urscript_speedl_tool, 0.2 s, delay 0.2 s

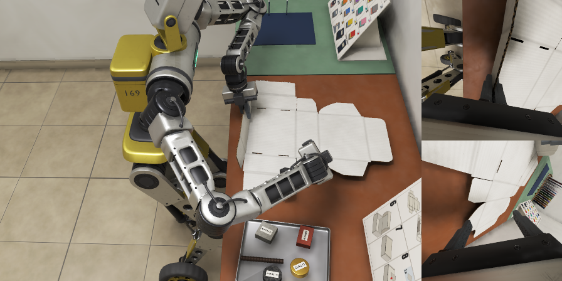R 238 1087 899, 23 64 73, -46 -59 67, 91. L 39 1154 1162, 21 97 -14, 97 -22 -10, 3. Base. Camera 1221, -6 74 67, 100 7 0

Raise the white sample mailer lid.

speedl(in_tool([-0.044, -0.023, 0.015, -0.14, -0.24, 0.58]), a=5) # right
rq_move(56) # right
speedl(in_tool([0.000, 0.000, 0.000, 0.00, 0.00, 0.00]), a=5) # left
rq_move(255) # left
set_base([0.000, 0.000, 0.00])
